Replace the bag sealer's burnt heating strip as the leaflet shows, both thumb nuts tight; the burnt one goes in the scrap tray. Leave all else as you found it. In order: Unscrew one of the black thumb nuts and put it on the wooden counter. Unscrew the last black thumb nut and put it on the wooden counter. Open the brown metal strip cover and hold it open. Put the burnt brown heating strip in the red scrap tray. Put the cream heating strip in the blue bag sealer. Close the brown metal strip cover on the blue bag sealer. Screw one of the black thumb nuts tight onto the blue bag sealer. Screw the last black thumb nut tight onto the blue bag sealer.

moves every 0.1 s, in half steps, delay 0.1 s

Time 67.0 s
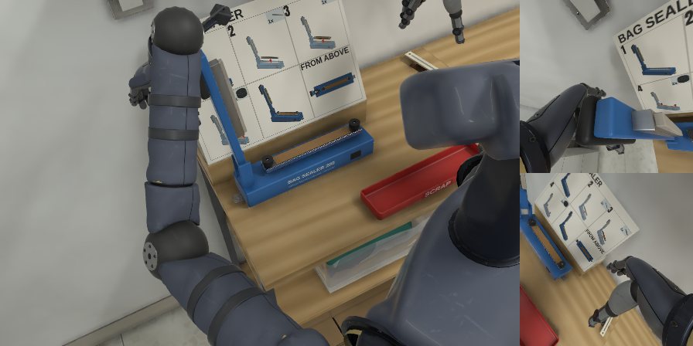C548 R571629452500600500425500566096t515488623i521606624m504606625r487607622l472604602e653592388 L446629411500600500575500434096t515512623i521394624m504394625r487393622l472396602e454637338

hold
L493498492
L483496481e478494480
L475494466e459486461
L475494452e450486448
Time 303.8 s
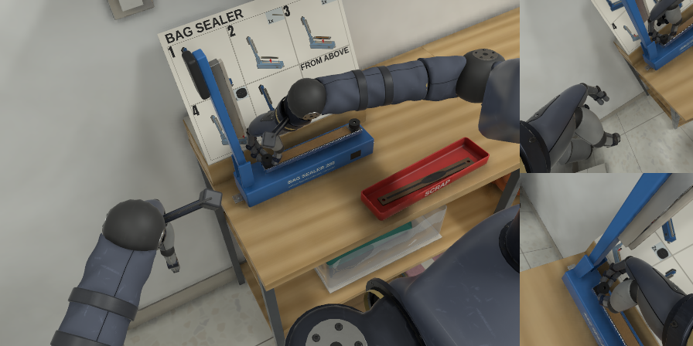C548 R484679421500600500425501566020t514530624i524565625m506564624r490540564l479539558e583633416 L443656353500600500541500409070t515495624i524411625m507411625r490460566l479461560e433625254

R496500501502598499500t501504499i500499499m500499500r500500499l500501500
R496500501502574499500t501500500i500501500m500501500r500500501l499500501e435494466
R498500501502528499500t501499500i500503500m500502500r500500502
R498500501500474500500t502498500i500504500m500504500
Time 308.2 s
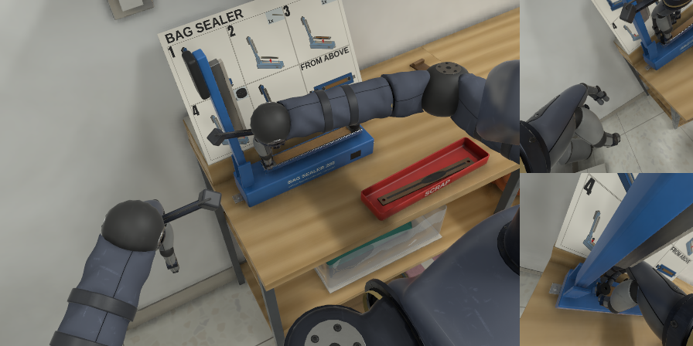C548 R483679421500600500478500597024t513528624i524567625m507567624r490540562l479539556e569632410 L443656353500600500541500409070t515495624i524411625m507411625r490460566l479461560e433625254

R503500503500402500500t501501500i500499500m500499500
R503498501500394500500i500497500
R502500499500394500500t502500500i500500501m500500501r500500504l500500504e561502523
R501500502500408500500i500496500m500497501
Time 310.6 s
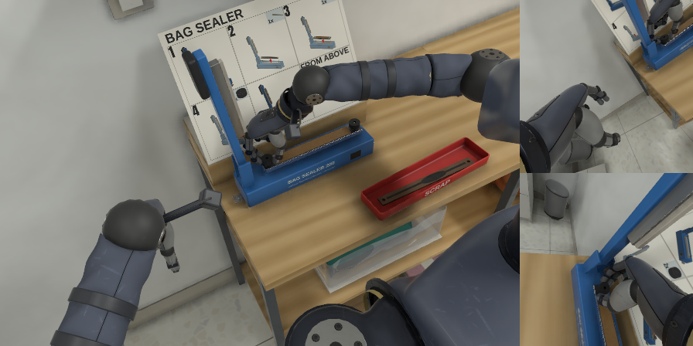C548 R484679421500600500402500522020t516530624i524565625m506564625r490540564l479539558e587634417 L443656353500600500541500409070t515495624i524411625m507411625r490460566l479461560e433625254

Rt499510497i499495499r500500497l501501497
Rr500500497
R498498501500518500500l500500498
R498500501500542500500r500500497l500500498
R499500498500568500500l500500498
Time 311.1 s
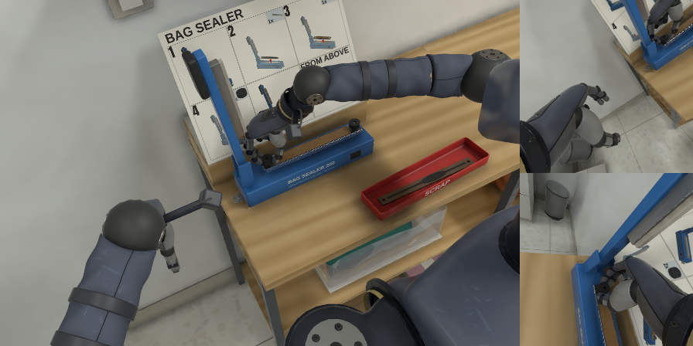C548 R484679421500600500404500527019t516530624i523565625m507564624r490540560l479540555e587634417 L443656353500600500541500409070t515495624i524411625m507411625r490460566l479461560e433625254

R500500500500592500500
R498500501500604500500m499496499r500501498l500501498
R498500501500608500500
R498500501502600499500t501505499i500498500m500498500r500500499l500500499
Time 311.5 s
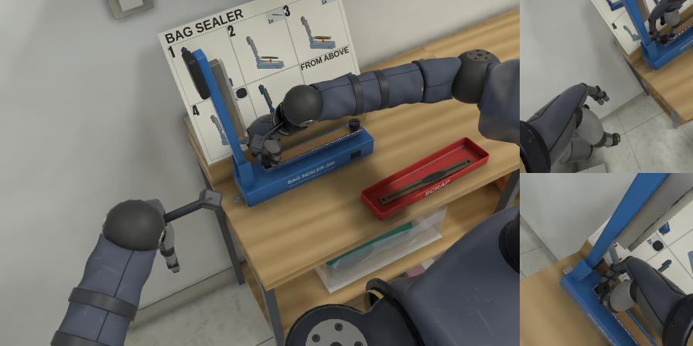C548 R483679421500600499446500584019t514530624i523564625m506564624r490540558l479540552e575633413 L443656353500600500541500409070t515495624i524411625m507411625r490460566l479461560e433625254

R500500500501582497500t501500500i500501500m501500500r500499501l500499501
R501500502499540498500t501499500i500502500m501502500
R501500502500484500500t501498500i500503500m500503500
R501500502500438500500t501497500i500504500m500504500e548494528
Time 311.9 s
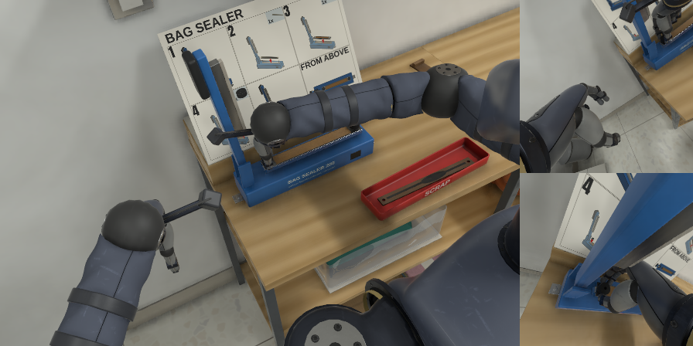C548 R483679421500600499486501599023t513528624i524565625m507565625r490540558l478540552e569633410 L443656353500600500541500409070t515495624i524411625m507411625r490460566l479461560e433625254

R503500501500408500500i500503500m500503500
R504500501500394500500t500501500i500499500m500499500
R503500501500392500500i500499500m500498500r500500501l501500501e571506526
R502500499500402500500t501504500i500496500m500496500r500501508l501499507e548494517
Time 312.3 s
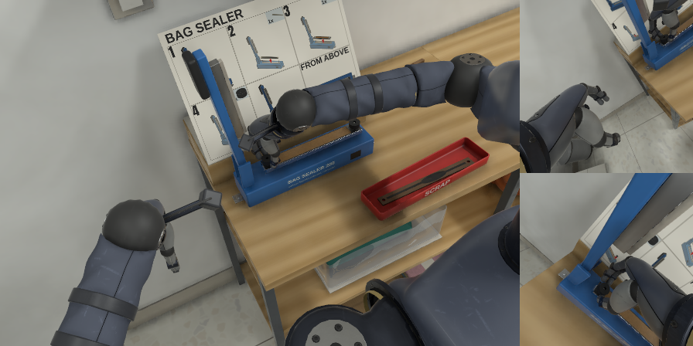C548 R484679421501600500426501568026t514527624i524568625m507568625r490540558l478540553e584634416 L443656353500600500541500409070t515495624i524411625m507411625r490460566l479461560e433625254

R500498500501420502500t501501500i500499500m499500500
R500498500499458503500t501505499i500498500m499498500r499501505l500500504
R500500500499510503500t501509498i499496499m500497499r499501498l500501499
R500500500498556501500m500497499
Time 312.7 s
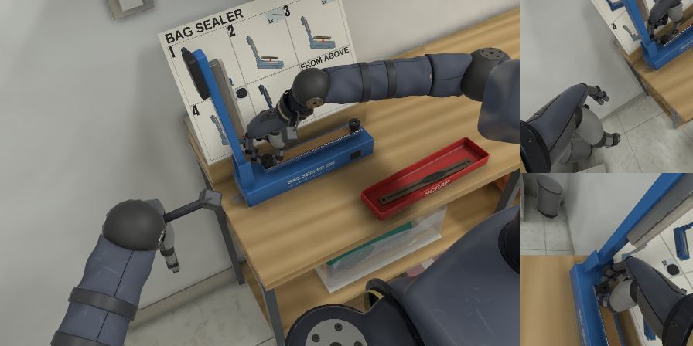C548 R484679422500600500405500530022t515529624i524566625m506565625r490540565l479539559e587633417 L443656353500600500541500409070t515495624i524411625m507411625r490460566l479461560e433625254

R499500498500586500500t501506499l501500497
R497500499500602500500t502506499i500495499m500497499r500500497l501501498
R497498499500608500500t502508498l501501498
R497498499502602499500t501505499i500497500m500498500r500500499l500500499
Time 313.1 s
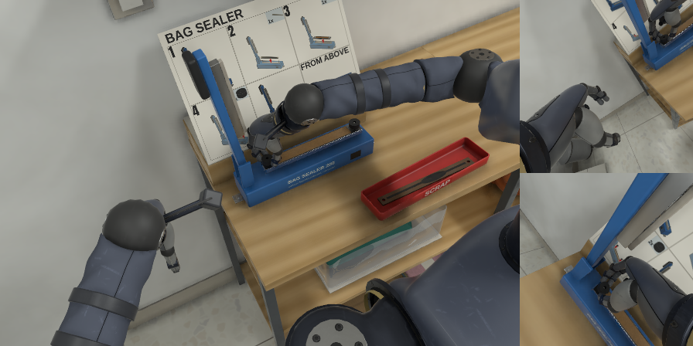C548 R484679421500600499443501582020t514530624i524565625m506564624r490541562l479540556e576632414 L443656353500600500541500409070t515495624i524411625m507411625r490460566l479461560e433625254

R497498499501584497500t500501500i499500500m500501500r500500501l500499501
R498498501501550497500t501499500i499502500m500502500r500500502
R498500501500496500500t501498500i500504500m500503500e498492501
R501500502500446500500t502498500i500504500m500503500e543490525
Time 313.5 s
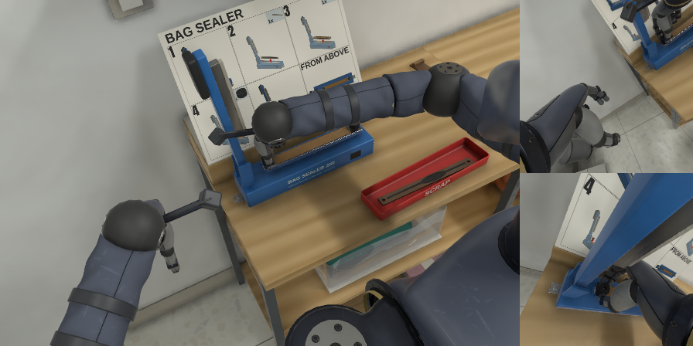C548 R483679421500600500487500599023t513528624i523566625m506565625r490541562l479539556e568632409 L443656353500600500541500409070t515495624i524411625m507411625r490460566l479461560e433625254

R503500503500414500500
R504502501500398500500t500501500i500499500m500499500
R504500499500392500500e571506528
R502500499500398500500t500501500i500495500m500496501r500499503l500500503e553494519
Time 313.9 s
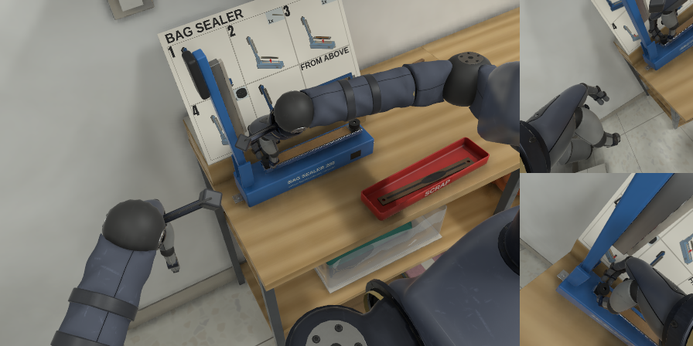C548 R484680421501600500430501571026t514527624i523568625m506567625r490541563l479539556e583633416 L443656353500600500541500409070t515495624i524411625m507411625r490460566l479461560e433626254

R500498500499416503500t501502500i500499500m500500501
R500498500499446503500t501507498i500497499m500498499r500500501l500500501
R500500500499500503500t501511498i500496499m500497498r500500497l501500498
R500500500500550500500t501511497i499495499m500496498
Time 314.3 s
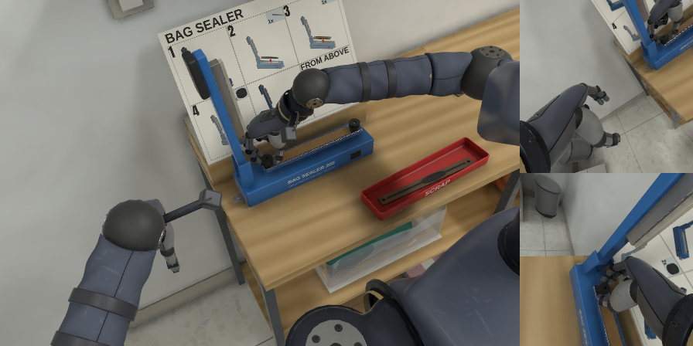C548 R484679421500600500404500528021t515530624i524566625m506565625r490540565l478539559e587633417 L443656353500600500541500409070t515495624i524411625m507411625r490460566l479461560e433626254

R499500498500584500500r500500497l501501497e466508488
R497500499500602500500t502510498i499494499m500496499r500500497
R497500499500610500500l500500498
R498500501502606499500t502507498i500497499m500497499l500500499e417494463
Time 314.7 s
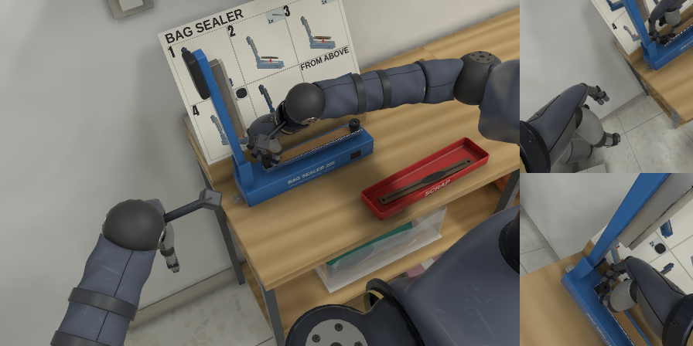C548 R484679421500600499440501580020t514531624i523565625m506565625r490540561l479540555e577634414 L443656353500600500541500409070t515495624i524411625m507411625r490460566l479461560e433625254

R498500501502588499500t501502500i499500500m500499500r500500501l500500501
R498498501501554497500t500499500i500502500m500502500
R501498502499500498500t500498500i500504500m500503500
R501500502500452500500t501498500i500504500m500504500
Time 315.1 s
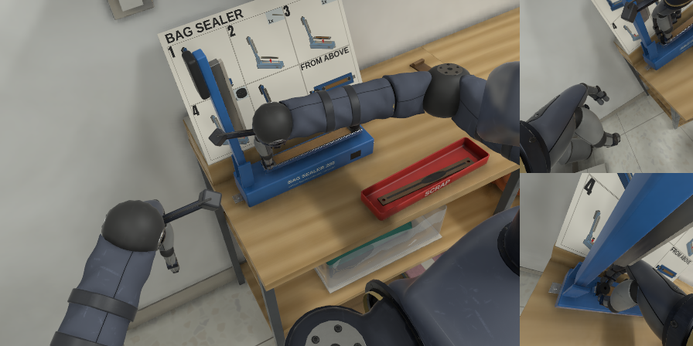C548 R483679421500600500488500599023t513529624i523566625m506566625r490540561l479540556e568633409 L443656353500600500541500409070t515495624i524411625m507411625r490460566l479461560e433626254

R503502501500416500500t501498499e565498534
R503500501500398500500t501501499i500499500m500499500
R503500501500392500500
R503502501500398500500t501503501i500495500m500496500r500500504l500499504e556496521
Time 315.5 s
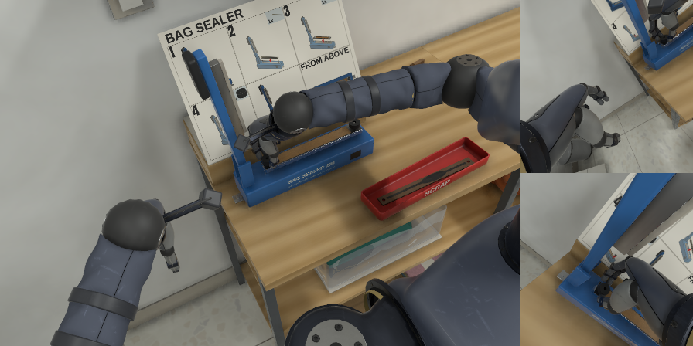C548 R483679421501600500431500572026t514527624i523568625m506568625r490540562l479540556e582634416 L443656353500600500541500409070t515495624i524411625m507411625r490460566l479461560e433625254

R503500501498414501500t501499501i500499500m500501500
R501498502499436503500t501504500i500498500m500498500r500500503l500500502
R501500502499466503500t501508498i500496499m500497499r500501498l501501498
Rt501511497i499494498m500494498r500500497
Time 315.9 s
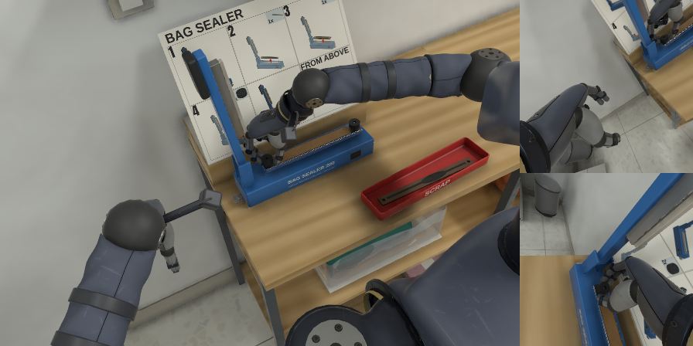C548 R484679422500600501403500524023t515529624i524566626m506566625r490540565l478539559e588634417 L443656353500600500541500409070t515495624i524411625m507411625r490460566l479461560e433626254

Ri499494498r500500497l501500497
Rt500509498i499493499m500496499r500500497l500500498
R500498500500506500500r500500497l500500498
R499498498500528500500l500500498
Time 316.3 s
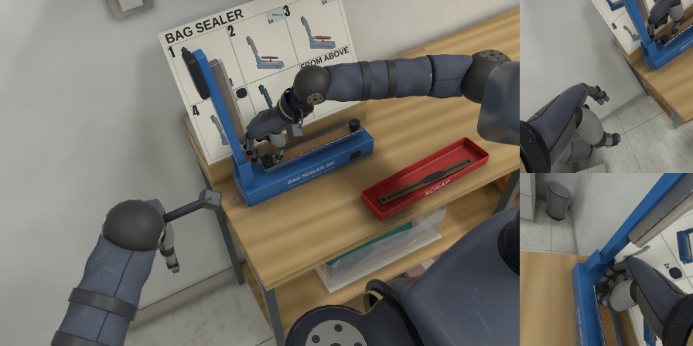C548 R484680422500600500403500523020t515530624i523565625m507564624r490540561l479540556e588634417 L443656353500600500541500409070t515495624i524411625m507411625r490460566l479461560e433626254

R499500498500556500500i499494498r500500497l500501498
R499500498499580498500
R499500498499598498500t503508498i499496498m499497499r500501497l500501498
R499500498500606500500t503509498l500501498
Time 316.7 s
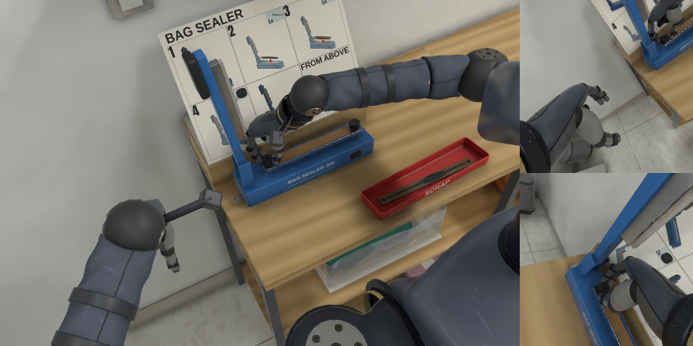C548 R484680421501600499423501564019t513530624i524565625m507564625r490540558l478541553e581633416 L443656353500600500541500409070t515495624i524411625m507411625r490460566l479461560e433626254

R497498499502606499500t503507498i500496499
R498498501502590499500t501502500i500499500m500499500r500500501l500500501
R498498501502564499500t500499500i500501500m501501500
R498500501500512500500t500499500i500503500m501503500r500499501
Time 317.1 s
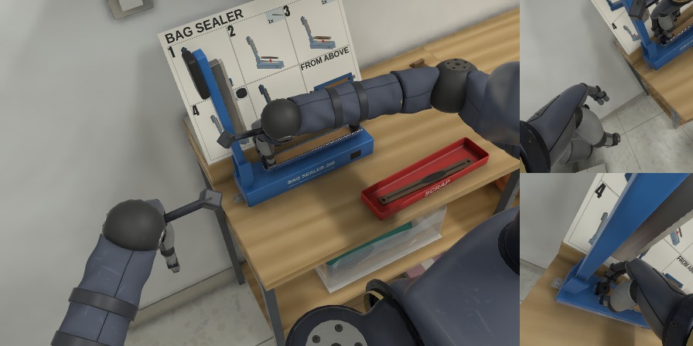C548 R484679421500600500478500598020t513529624i524564625m506564625r490541557l478542552e570633410 L443656353500600500541500409070t515495624i524411625m507411625r490460566l479461560e433626254

R500500500499460498500t501498500i500504500m501504500e529494517
R503500501499420498500t501497500i500504500m500504500
R503500501500400500500t501499500i500501500m500501500
R503500501500394500500i500499500r500500501l500499501e576506530
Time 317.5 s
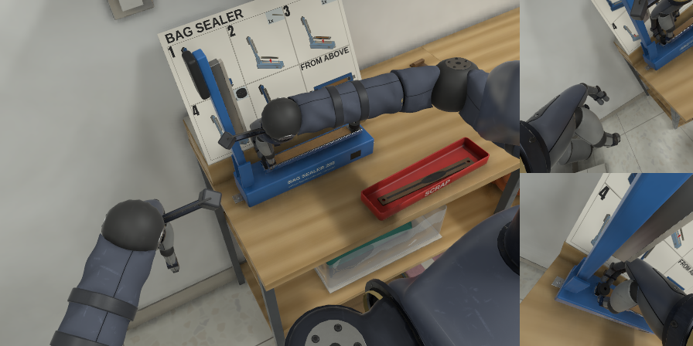C548 R483679421501600500450501587028t513526624i524569625m507568625r491540558l478541553e578633414 L443656353500600500541500409070t515495624i524411625m507411625r490460566l479461560e433625254

R503500501500394500500t502504500i500498500m500497500r500500508l501498507e563498522
R500500500499410503500i500496500m500496500e543494515
R501500502499434503500i500496500
R501498502499484503500i500501500m500501500l500500501
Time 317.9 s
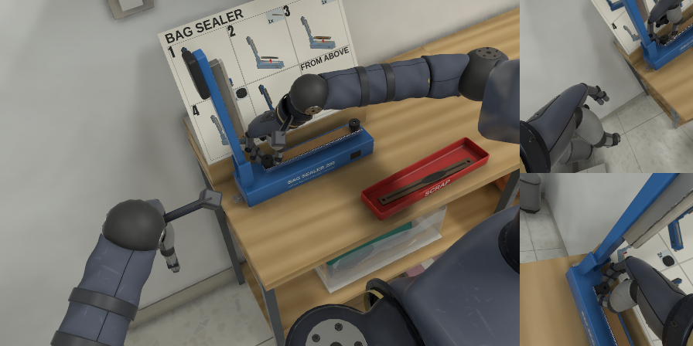C548 R484680421501600500406500534023t515528625i524566625m507565625r491540565l479539559e587633417 L443656353500600500541500409070t515495624i524411625m507411625r490460566l479461560e433626254

R500500500498536501500t500506498i500499499m499499499r499500499l500500499
R499500498500574500500t500510497i499497499m499497499r500500497l500500497e474496492
R497498497500594500500t501511497
R496498499500606500500i499496499m500497499r500500497l501500497
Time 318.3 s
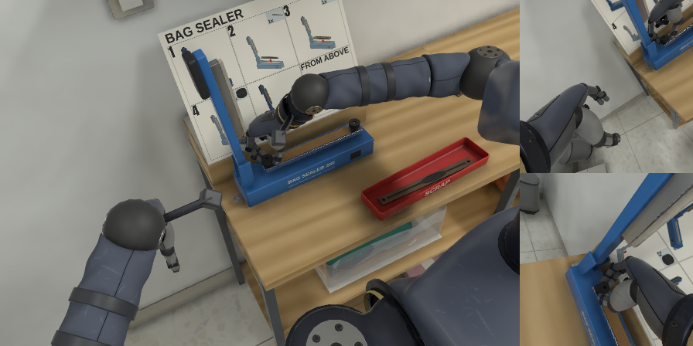C548 R484680421500600500421501561020t513530624i524566625m506564624r490540564l479539558e582632416 L443655353500600500541500409070t515495624i524411625m507411625r490460566l479461560e433625254

R496498499502610499500t503509498
R496498499502594499500t501504499i500499500m500499500r500500499l501500500
R496498501502572499500t501500500i500501500m500501500r500500502l500500501
R498498501500524500500t501499500i500503500m500503500r500500502e479492488
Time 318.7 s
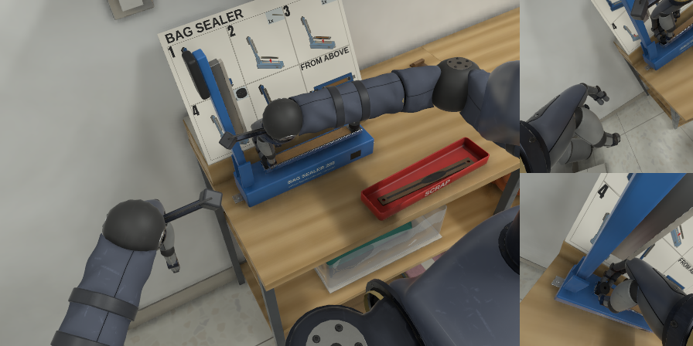C548 R484680421500600500481500598020t512529624i523565625m506563624r490540562l479539556e567633409 L443656353500600500541500409070t515495624i524411625m507411625r490460566l479461560e433625254

R500498500500470500500t502498500i500505500m500504500
R503498503500428500500i500503500
R503500503500402500500t500501499i500498500m500499500
R503500501500394500500i500497500m500499500e574506531
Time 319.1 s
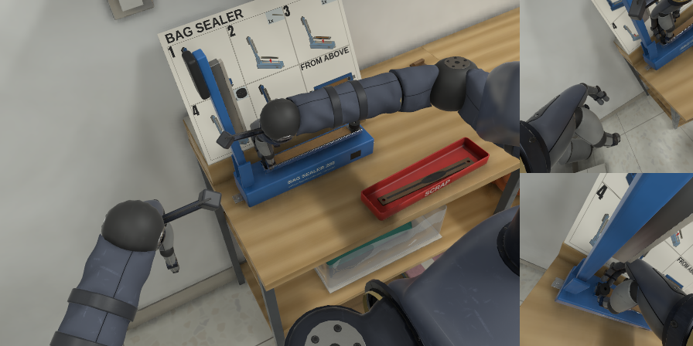C548 R483679421500600500462500593027t514527624i523569625m506567624r490540564l479539557e573632412 L443656353500600500541500409070t515495624i524411625m507411625r490460566l479461560e433626254

R502500499500394500500t501501500i500501501m500500501r500501502l500500502e561498523
R500498500501408502500t502498501i500497501m500498501
R501498502499428503500l500500502e526504508
R501500502498472501500t501503500i500498500m500499500
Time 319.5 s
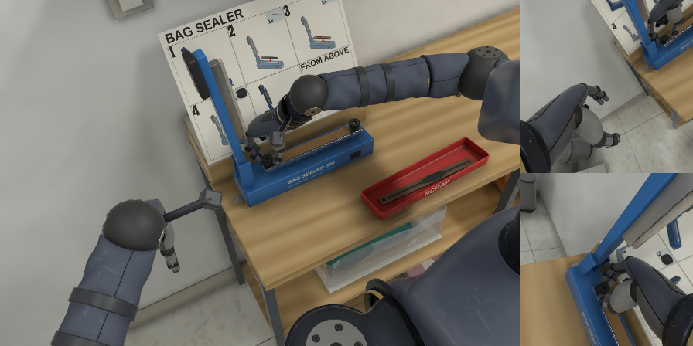C548 R483679421501600501407500535025t515527624i523567626m506565625r490540565l479539559e587633417 L443656353500600500541500409070t515495624i524411625m507411625r490460566l479461560e433625254

R501500502498526501500t501510498i500497499m500497499r500500498l500500498
R501500497500570500500t501513497i499495498m500496498r500500497l501500497e478508493
R499500498500596500500t501508498i500496499m500497499
R497500499500608500500i499495499m500497499r500500497l501501497
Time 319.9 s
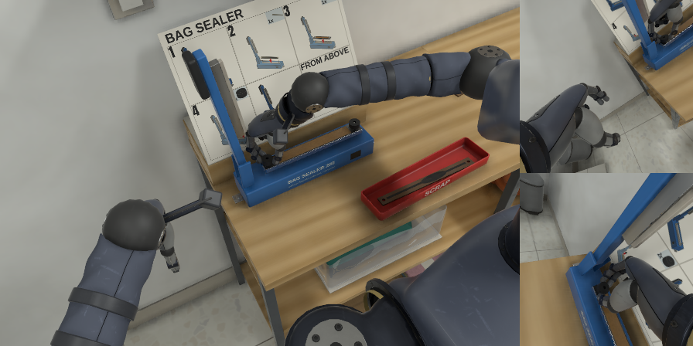C548 R484679421501600500419501559019t515530624i524565625m506563625r490541563l479539557e583633416 L443656353500600500541500409070t515495624i524411625m507411625r490460566l479461560e433625254

R497498499502610499500m500497499l500500498
R497498499502596499500t501504499i499498499m500499499r500500499l500500499
R498498501502576499500t500501500i500501500m500501500r500500502l500499502
R500498500502528499500t501499500i500503500m500502500r500500502l500500502
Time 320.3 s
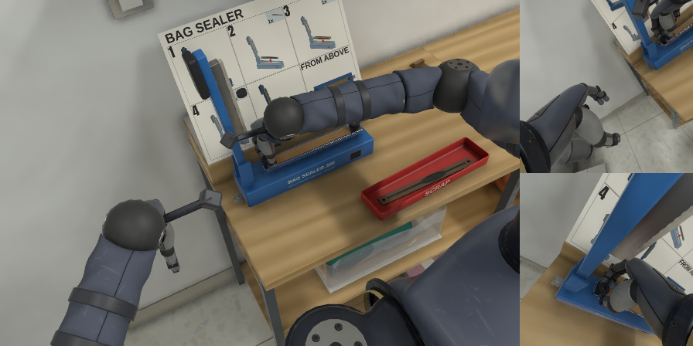C548 R484679421500600500480500598020t513529624i523564625m506563624r491540561l479539555e568634409 L443656353500600500541500409070t515495624i524411625m507411625r490460566l479461560e433625254

R500498500500474500500t501498500i500504500m500504500e519492512
R503500501499432498500t501498500i500504500m500504500
R503502501499404498500t501500500i500501500m500501500
R503502501498394501500e577508532
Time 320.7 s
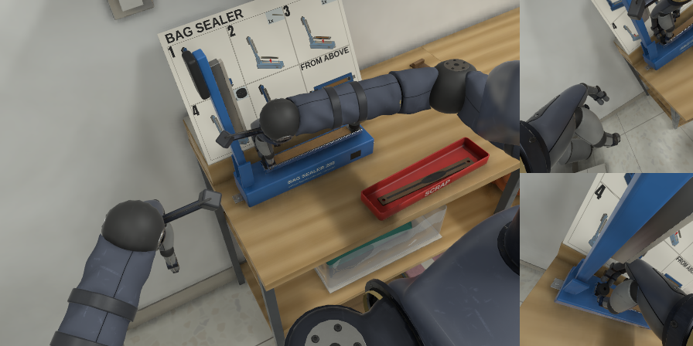C548 R483679421500600500464500593026t514527624i523568625m506567624r491540563l479539557e573633412 L443656353500600500541500409070t515495624i524411625m507411625r490460566l479461560e433625254

R503500501498394501500m500501501r499500503l500500503e568502525
R500498500501406502500t501503500i500495500m500497501e546496516
R500498500499424503500t501502500i500499500m501500500l500500502
R500498500499450503500t501506499i500498499m500497499r500500499l500500499
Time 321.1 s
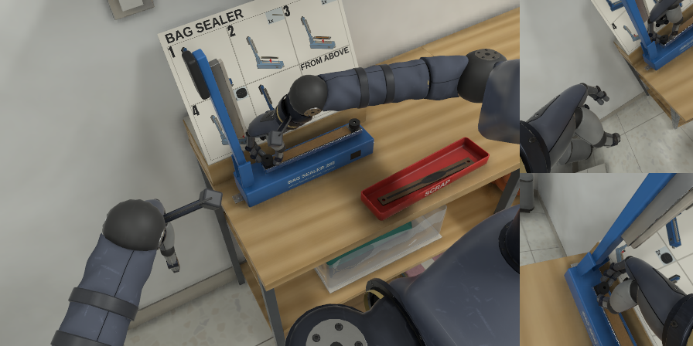C548 R484679421501600501407501537023t515528624i524566625m506566625r490540566l479539560e587633417 L443656353500600500541500409070t515495624i524411625m507411625r490460566l479461560e433625254

R501500502t500501500i500499500r501500500l501500500
Rt500505499i500496500m500497500r500500499l500500499
R500500500500500500500t500506498i500496499m500497499r500500497l501500497
Rt500507498i499495499m500496499l501500497
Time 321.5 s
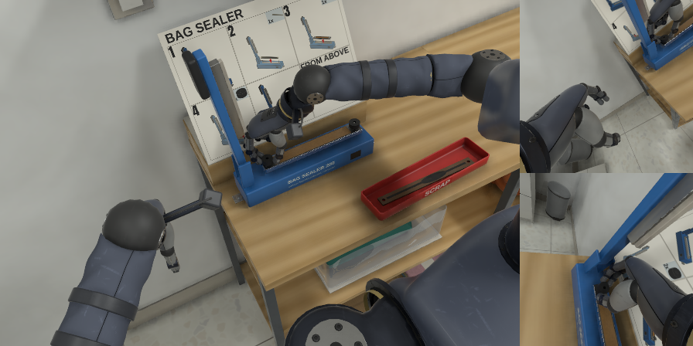C548 R484679422500600500402500522021t516530624i524566626m506564625r490540565l479539559e588634417 L443656353500600500541500409070t515495624i524411625m507411625r490460566l479461560e433625254

R500500500500516500500t500508498r500500497
R500500500500542500500r500500497l501500498
R500500500500568500500l500500498
R499500498500590500500i500495499r500500497l500500498
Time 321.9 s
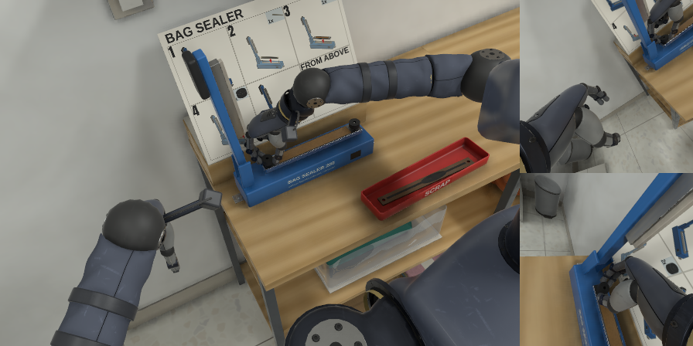C548 R484679421500600500409500542019t515530624i524565625m506564625r490540561l479539555e586633417 L443656353500600500541500409070t515495624i524411625m507411625r490460566l479461560e433625254

R497500499500604500500t501509498m500496499r500501497l500500498
R498500501500608500500t502510498l500501498
R498500501500598500500t501505499i499498499m500498499r500500499l500500499
R498500501499580498500t501501500i499501500m500501500r500499502l500500501
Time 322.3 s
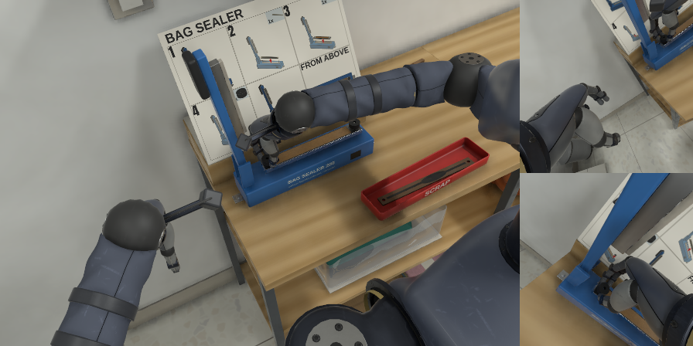C548 R484679421499600500463500593019t514529624i524564625m506563625r490541558l479540553e572633411 L443656353500600500541500409070t515495624i524411625m507411625r490460566l479461560e433625254

Rt501499500i500503500m500502500
R500502500501484497500t501498499i500504500m500503500e508494506
R500502500500438500500t501497499i500505500m500504500
R503500501500408500500
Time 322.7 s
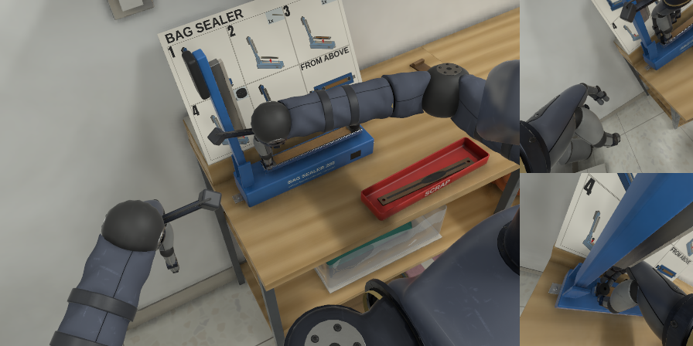C548 R483679421501600500475500597024t515527624i524567625m506565625r490540560l479540554e572633411 L443656353500600500541500409070t515495624i524411625m507411625r490460566l479461560e433625254

R503500501500394500500t500501500i500500501m500501500e578504534
R502500499498392501500t500501500i500499500r500500501l500500501
R500500500498402501500t500503501i500495500m500496501r500500506l500499505e553498518
R500498500499420503500t500503501i500495500
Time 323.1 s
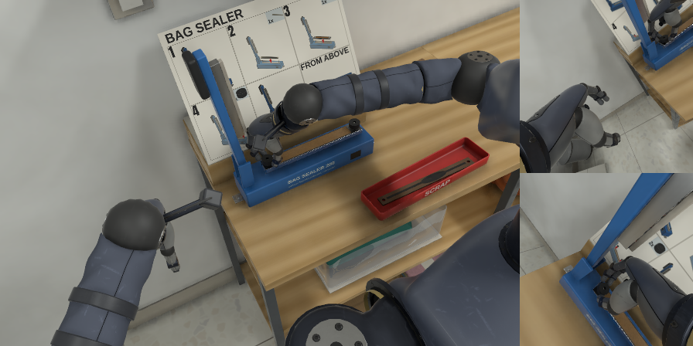C548 R484680421501600500415501553026t515527624i524568626m506567625r490540561l478540555e585633417 L443656353500600500541500409070t515495624i524411625m507411625r490460566l479461560e433625254

R500496500499458503500
R500500500499510503500t500502499i500498499m500498499
R500502500498556501500t501506498i499496498m500497498r500501498l501501499
R500500500500586500500t501507498r500500497l501501497
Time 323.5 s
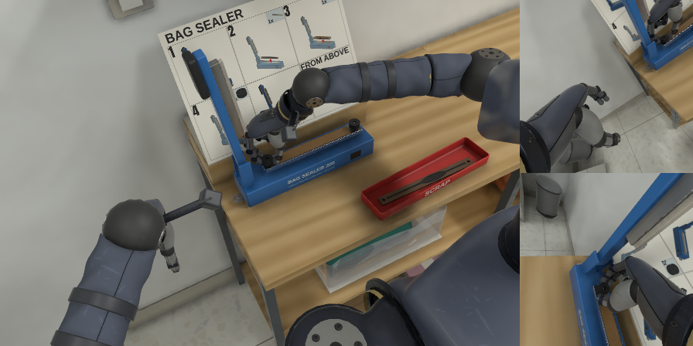C548 R483679421500600500408500540021t515528624i524565625m506564625r490540566l478539559e586633417 L443656353500600500541500409070t515495624i524411625m507411625r490460566l479461560e433625254

R500498500500602500500t501508498i499496499m500496499
R499498498500608500500t501508498i499495499r500500497
R498498501502602499500t501505499i500497499m500498499r500500499
R498500501502584499500t500501500i500499500m500500499r500500501l500500501
